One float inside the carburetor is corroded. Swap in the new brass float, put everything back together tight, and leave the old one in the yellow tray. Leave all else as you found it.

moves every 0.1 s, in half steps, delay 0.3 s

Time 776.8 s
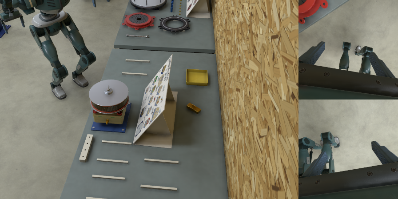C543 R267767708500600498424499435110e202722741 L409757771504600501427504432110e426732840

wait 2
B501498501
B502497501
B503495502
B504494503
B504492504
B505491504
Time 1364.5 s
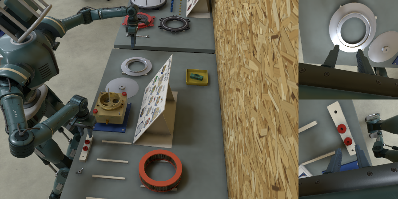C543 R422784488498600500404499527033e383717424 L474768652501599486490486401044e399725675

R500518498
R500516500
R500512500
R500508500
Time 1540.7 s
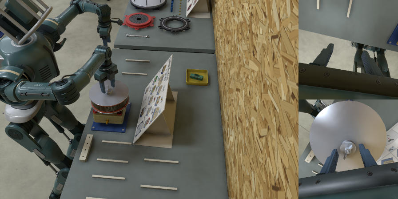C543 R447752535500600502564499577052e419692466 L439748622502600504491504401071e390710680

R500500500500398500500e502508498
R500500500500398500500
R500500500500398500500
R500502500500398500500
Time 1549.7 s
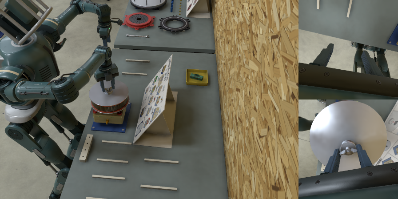C543 R446753535501600502592499538040e419691466 L439748622502600504491504401071e390711680

R502498500500526500500
R502498500500516500500
R502498500500508500500
hold
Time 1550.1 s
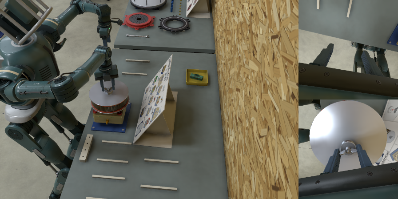C543 R446753535501600501599499514040e418690466 L439748622502600504491504401071e390711680

hold
R502498500500498500515
R502498500500498500512
hold
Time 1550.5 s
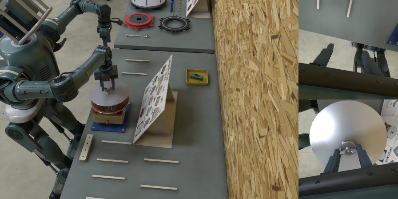C543 R446753535501600501600499506040e418689466 L439748622502600504491504401071e390711680

hold
R498500502500498500500
R498502502500490500500
R500502500500476500500
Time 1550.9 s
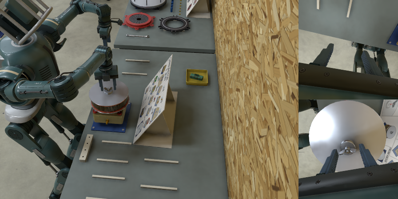C543 R446752535501600501600499507052e418689466 L439748622502600504491504401071e390710680

R500500498500452500500
R500498498500430500500
R500500500500414500500
R500500500500404500500e504510500
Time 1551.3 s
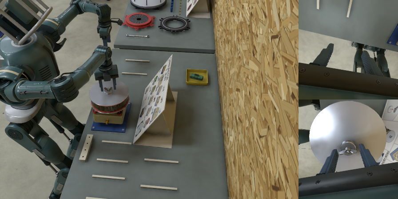C543 R446752535501600502598499520052e419690466 L439748622502600504491504401071e390711680

R500500500500398500500
R500500500500396500500
R500502500500396500500
R500500500500398498500
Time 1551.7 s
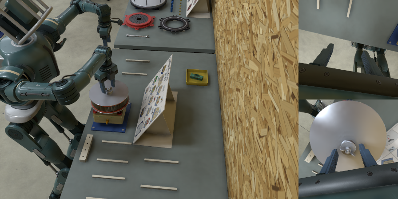C543 R447752535500600502563499577052e419692466 L439748622502600504491504401071e390710680

R500500500500398498500
R500500500500396500500
R500500500500398500500
R500502500500398500500
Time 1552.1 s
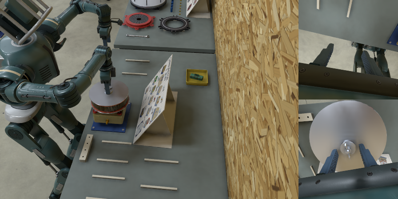C543 R447752536499600501479499598052e420697465 L439748622502600504491504401071e390710680

R500500500500396500500
R500500500500398500500e500504500
R500500500500408500500
R500498500500422500500
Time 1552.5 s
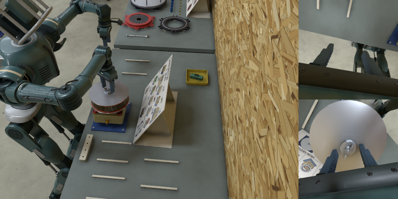C543 R447752537499600500422499562052e421699465 L439748622502600504491504401071e390710680

R500500500500444500500
R500500500500466500500
R500500500500484500500
hold
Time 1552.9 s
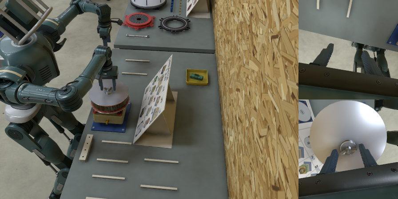C543 R446752537499600499400499502052e421701465 L439748622502600504491504401071e390711680

hold
R500500500500502500460
R500500500500502500460
R500500500500500500460
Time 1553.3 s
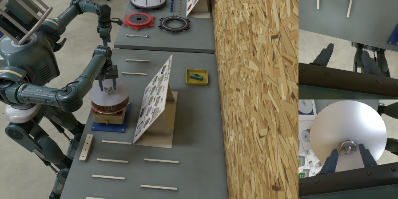C543 R446752537499600499400499491052e421701465 L439748622502600504491504401071e390711680

R500500500500500500460
R500500500500500500490
R500500500500500500490
R500500500500500500490
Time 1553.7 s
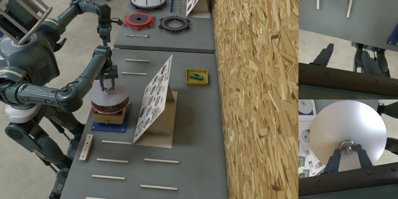C543 R446752537499600499400499492040e421701465 L439748622502600504491504401071e390711680

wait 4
R500500500500504500500
R500500500500508500500
R500500500500514500500
R502500500500522500500
R502500500500524500500
R502500500500524500500
R500500500500518500500
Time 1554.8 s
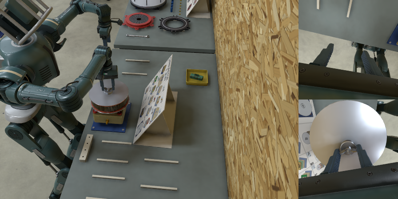C543 R446752537499600499400499497040e421701465 L439748622502600504491504401071e390711680

R500500500500510500500
hold
R500500500500502500500
hold
